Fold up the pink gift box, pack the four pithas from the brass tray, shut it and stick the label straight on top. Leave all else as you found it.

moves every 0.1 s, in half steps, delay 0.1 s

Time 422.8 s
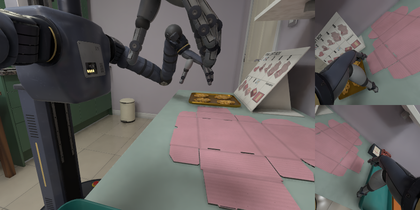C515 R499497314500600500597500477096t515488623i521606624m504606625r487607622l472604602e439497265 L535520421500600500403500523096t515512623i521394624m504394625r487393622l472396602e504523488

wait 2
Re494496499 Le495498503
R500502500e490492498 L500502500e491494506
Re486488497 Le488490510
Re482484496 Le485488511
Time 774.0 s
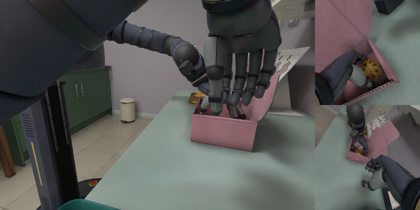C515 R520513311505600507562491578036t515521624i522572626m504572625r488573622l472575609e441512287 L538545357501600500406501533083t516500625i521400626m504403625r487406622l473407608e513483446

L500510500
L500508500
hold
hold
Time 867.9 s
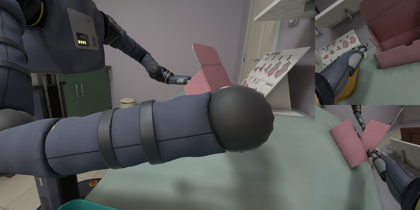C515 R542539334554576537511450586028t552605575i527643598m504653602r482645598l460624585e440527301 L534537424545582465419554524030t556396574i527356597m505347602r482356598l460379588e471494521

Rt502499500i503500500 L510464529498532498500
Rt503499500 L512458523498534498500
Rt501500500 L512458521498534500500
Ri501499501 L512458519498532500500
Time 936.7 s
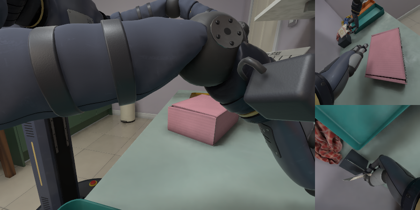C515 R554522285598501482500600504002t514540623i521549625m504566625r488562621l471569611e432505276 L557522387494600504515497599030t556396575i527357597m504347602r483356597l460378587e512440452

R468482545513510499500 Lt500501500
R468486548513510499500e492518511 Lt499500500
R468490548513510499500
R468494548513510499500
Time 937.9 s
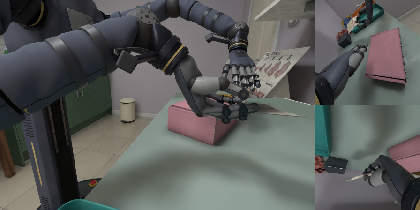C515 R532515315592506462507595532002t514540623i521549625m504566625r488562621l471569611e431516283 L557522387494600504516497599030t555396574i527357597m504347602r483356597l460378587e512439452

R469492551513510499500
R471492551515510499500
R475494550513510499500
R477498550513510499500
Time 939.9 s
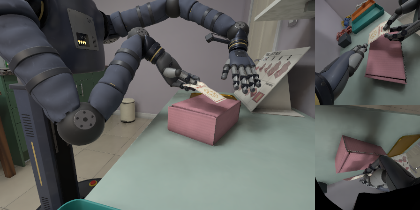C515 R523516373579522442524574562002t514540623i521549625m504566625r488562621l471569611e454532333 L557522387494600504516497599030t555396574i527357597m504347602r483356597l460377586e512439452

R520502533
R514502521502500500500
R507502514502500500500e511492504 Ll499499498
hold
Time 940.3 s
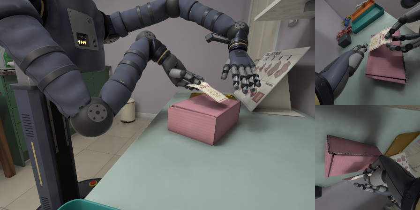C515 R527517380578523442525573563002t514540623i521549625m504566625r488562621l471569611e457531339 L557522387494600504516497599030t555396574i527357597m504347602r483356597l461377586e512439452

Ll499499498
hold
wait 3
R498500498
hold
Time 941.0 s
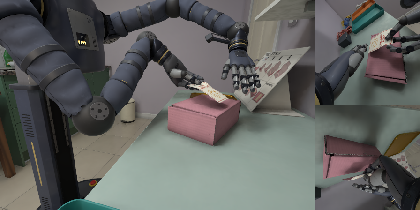C515 R527517381578524442525573564002t514540623i521549625m504566625r488562621l471569611e458530338 L557522387494600504515497599030t555396574i527357597m504347602r483356597l460378587e512439452

hold
L500500500500502500500
R500502500 L498500500500506500500
R500504500502500502500 L496500499502510500500e504512499
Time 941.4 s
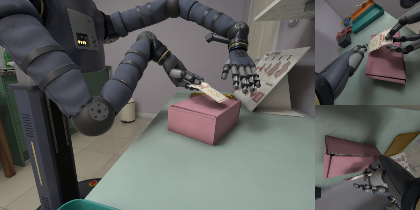C515 R527517381578524442525573564002t514540623i521549625m504566625r488562621l471569611e458530338 L557522387494600504516497599030t555396574i527357597m504347602r483356597l460378587e512440452

R500506500 L496502499506516501500e507520497
R502508500504500503500 L496504499506520501500
R502510498504500503500 L494502499506522501500e507526487
R502512498503500505500 L494502499506524501500
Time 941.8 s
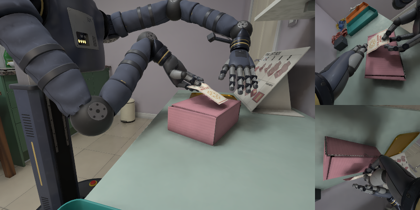C515 R527518381577526442524572565002t514540623i521549625m504566625r488562621l471569611e457530338 L557522387494600508527494596030t555396574i527357596m504347602r483356597l460378587e513443451

R502510500 L494506499506522499500e506526491
R502508500 L490510500506520499500
R500508500 L489514504506516501500e503522495
R500506500502500500500 L487516501504514501500
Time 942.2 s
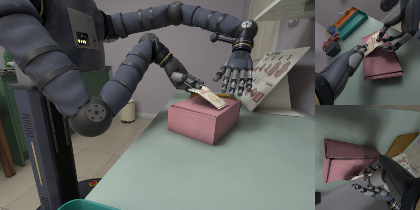C515 R528521381577528443523572566002t514540623i521549625m504566625r488562621l471569611e456531338 L555524387496599513543490590030t555396574i527357596m504347602r483356597l460378587e514448449

R500504500 L490518500502510500500
L492516500502506500500e504516503
L493516503
R500500498 L493516503
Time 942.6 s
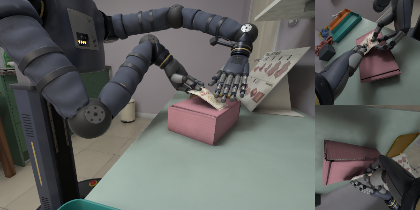C515 R528522381577529443523571566002t514540623i521549625m504566625r488562621l471569611e456532338 L553527388496599516550488586030t555396574i527357596m504347602r483356597l460378587e515452448

L496514501e502514509
L498512500
R500500500 L500510500e501516504
L500510500
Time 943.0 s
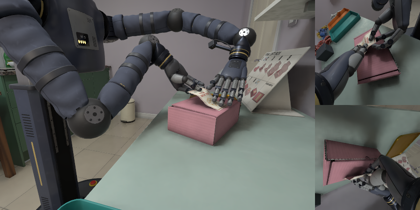C515 R528522380577529443523571566002t514540623i521549625m504566625r488562621l471569611e455532338 L552530388496599516550488586030t555396574i527357596m504346602r483356597l460378587e515455450

L500508502
L500506500
hold
Lm499502503l500499498
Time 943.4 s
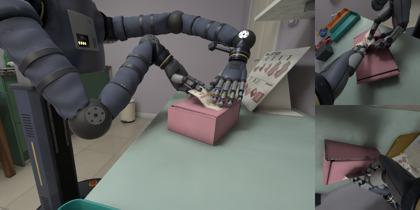C515 R528522380577529443523571566002t514540623i521549625m504566625r488562621l471569611e456532338 L552532388496599515550489586031t555396574i527357596m505345600r483356597l460378587e515457450

Lm499503503l500498497
Ll500498498
Lm498503504l500497497
Lm498503504
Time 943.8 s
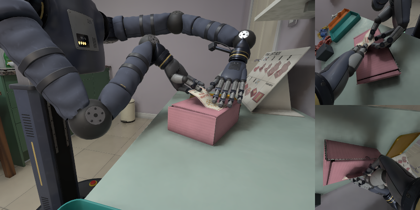C515 R528522380577529443523571566002t514540623i521549625m504566625r488562621l471569611e456532338 L552532388496599515550489586031t555396574i527357596m505345600r483356597l460378587e515457450

Rt502504499i499496499m500503501r500502500l501503500 Lm498504504l499498497
Rt501501499i500499499m500501500r500501500l500501500 Lm498502502
Rt500499500i500501500 Lm498503503
Rt500498500i500503501m500501500r500501500l500501500 L500504502m498504504
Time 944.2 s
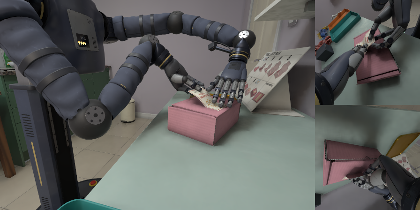C515 R528522380577529443523571566003t514539623i521548625m504567625r488563621l472571611e456532338 L552531388496599515550489586031t555396574i527357596m505346600r483356597l460377585e515457450

R498498500t500498500i500506501m500503500r500503500l500503500 Lm498505505
Rt501497500i500507501m500504500r500505500l500505500
Rt501493500i501517499r500503500l500500499 Lm499505505
Ri500520498m500500501r499499500l501496499 Lm499505506
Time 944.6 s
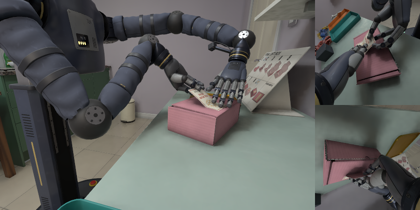C515 R528522380577529443523571566008t514536623i521550625m504570625r488566621l471573611e456532338 L552531388496599515550489586030t555396574i527357596m504346601r483356597l460377585e515457450

Rt501495501i500520497m500497501l501494499
Ri500515498m500496500 Lm499505506
Rt500498501i500502501m499496499 Lm499504505
R500500500i500495502m499497499l500499500 Ll500499498
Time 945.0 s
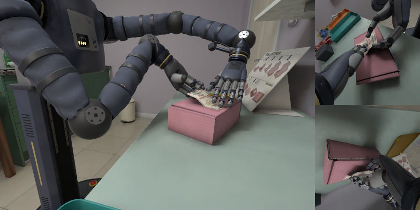C515 R528522380577529443523571566025t515530624i521571623m505569626r487565621l472569609e456532338 L552531388496599514550490586030t555396574i527357596m504347602r483356597l460376585e515457451

Ri500492502
hold
Rm500498500 Ll500499498
R498500502m500499500r501500500 Ll500499498
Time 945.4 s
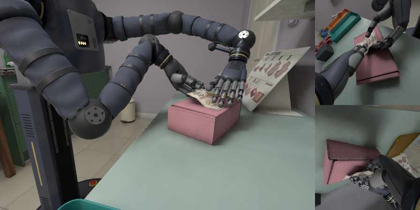C515 R528522380577529443523571566022t515529625i521566625m504566625r487565621l472568609e456532338 L552531388496599514550490586030t555396574i527357596m505347602r483356597l460377586e515457451

R495500505
R490498510
R485498515m500500499 Lm498504504
R480498518r499500500
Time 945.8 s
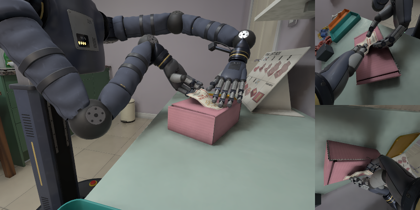C515 R527522381577529443523571566022t515529625i521565626m504566626r488565621l472568609e456532338 L552531388496599514550490586030t555396574i527357596m506347602r483356597l460378587e515457451

R478496520m500500499e504492503
R475496523e515484495 Lm496503503
R473496523e522482494
R474498519e519484496 Lm496502502
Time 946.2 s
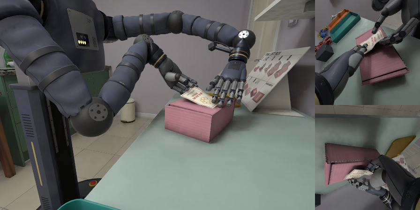C515 R522521386577529443523571566022t515529625i521565625m504566625r487565621l472568609e457531339 L552531388496599514550490586029t555396574i527357596m506348603r483356597l460378587e515456450

R476496516
R482494510m501501500e509492504 Lm496502502
R486494507 Lm496502502
R495498505e510492500
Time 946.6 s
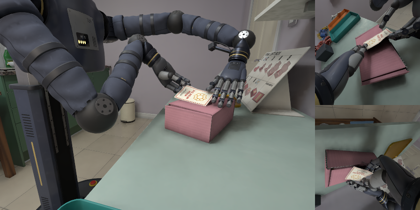C515 R517520389577529443523571566022t515529625i521565625m504566625r487565621l472568609e460528339 L552531388496599515550489586030t555396574i527357596m505347602r483356597l460378587e515456450

R500500502 Lm496502502
hold
Rm499500500
hold
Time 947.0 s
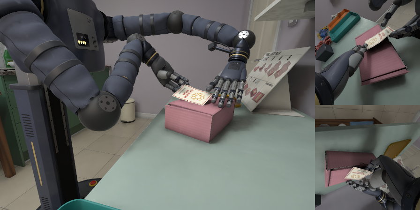C515 R516520390577529443523571566022t515529625i521565625m505567625r487565621l472568609e461527339 L552532388496599515550489586030t555396574i527357596m504347602r483356597l460378587e515457450

Rt501510500i500491499
Ri500489498
Ri500489497 Lm497502503
Ri499489496
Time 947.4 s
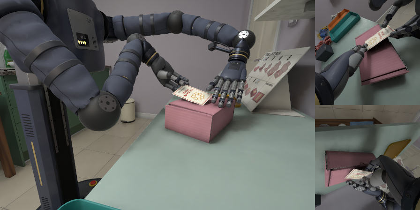C515 R516520390577529443523571566012t515535625i521558625m504567625r487565621l472568609e461527339 L552531388496599515550489586030t555396574i527357596m504347602r483356597l460378587e515457450

hold
Rt500501500 Lm497502502
Rt500502499i500494498 Lm497501501
Rt500504499i500493498
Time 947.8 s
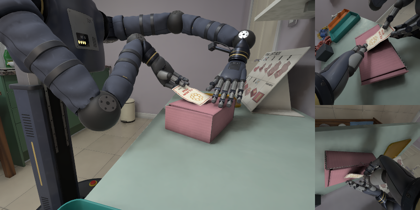C515 R516520390577529443523571566006t515537625i520549622m504567625r487565621l472568609e461528339 L552531388496599515550489586030t555396574i527357596m504346602r483356597l460378587e515457450

Rt500506497i500491497 Lm498502502
Rt500509497 Lm498502502
Rt500513495
Rt501516494i499495496 Lm498503503
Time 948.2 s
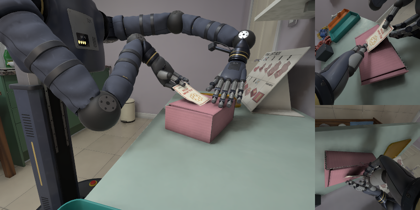C515 R516520390577529443523571566005t515537625i521546622m504567625r487565621l472568609e461528339 L552532388496599515550489586030t555396574i527357596m504346601r483356597l460378587e515457450

hold
Lm499503503
R500496498t502497502i499501500e507492495
R502492498498502500500t502494504i499501501 Ll500499498
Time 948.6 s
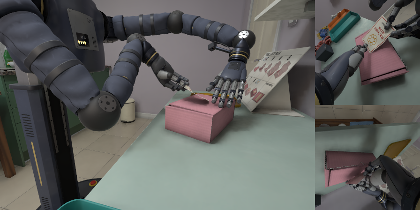C515 R516520390577529443523571566000t511543622i522547621m504567625r487565621l472568609e461528339 L552532388496599515550489586030t555396574i527357596m504346601r483356597l460378586e515457450

R503490496t503491504e518482493 L500506500
R502490498498500498500t504493503i498501501
R503488496498500498500t502499500i498500500 L502506500l499497497
R505490495498502498500t500504498i499499499 L502498500502496498500m499503504
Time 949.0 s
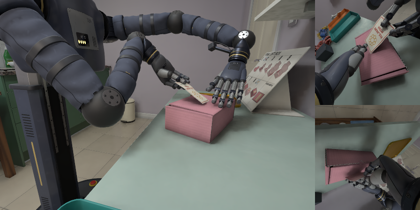C515 R517518390577527442524572565008t514534626i520548622m504567625r487565621l472568609e464524337 L552532388496599515550489586030t555396574i527357596m504346601r483356597l461379588e515456450

R505490497t499506498i501498498 L504486501500490500500l499497496
R505492497t499505498i501497498 L507474504498488500500l500500499
R505492497498500500500t499506497i501497498 L507466504498486500500m500500499l500501501
R507492495t500508496i501496498 L505468503498486502500m501498498
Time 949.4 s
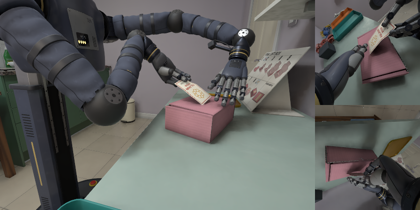C515 R518516389576526441525572565005t514537625i520548621m504567625r487565621l472568609e465523338 L553529388495599513545490589029t555396574i527357596m503349605r483356597l460376584e515455452

R512494492t501508496i501496499 L504476503496486501500m501498497
R517498487500502498500t502510496 L504484501496486501500
R517500485t503511497i500497500 L506488501496486501500
R517502485t504512497i499497500 L508490502496488501500
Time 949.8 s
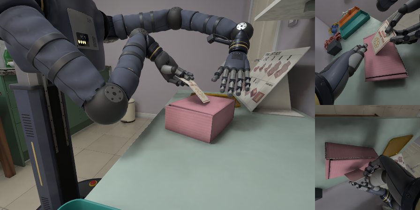C515 R520515387576525441526572564002t512540623i522547621m504567625r487565621l472568609e466522336 L554523389493599510535493593030t555396574i527357596m504347602r483356597l460377585e515451456

R517500487498500500500 L506492499496488501500m500499500
R514500491 L504494499496490501500
R512500492 L502494500498494502500
L500496502498496500500
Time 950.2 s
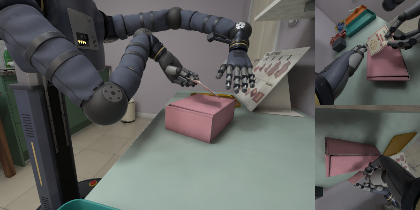C515 R524515384576525440526573563000t512544622i522549623m504567625r487565621l472568609e466522334 L555522389491599506527496596030t555396574i527357596m504346602r483356597l460377585e514451459

R503500496i498500498
Ri498502499 L500500500
Ri498502499
Ri499496497
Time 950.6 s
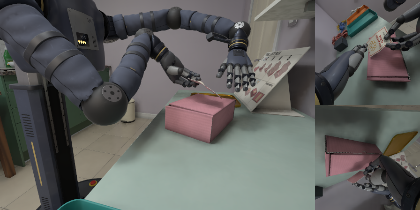C515 R525515383576524440526573563000t511546622i520552623m504567625r487565621l472568609e466522333 L555521389491599505525497597030t555396574i527357596m504346602r483356597l460377585e514450460

R498502502500500498500t505505498i500490495
R498502502503502495500i500487494
R500504502506506491500
R498506502507508487500i501493499
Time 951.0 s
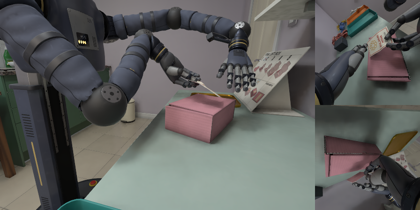C515 R524515384576524440528572564000t511545622i520551622m504568625r487565621l472568609e466522333 L555521389491599505525497597030t555396574i527357596m504346602r483356597l460377585e514450460

R498508502510510484500i501492499
R496510501510510482500i501492498
R494512501510510482500i499490495
R496512499510510482500i499493496
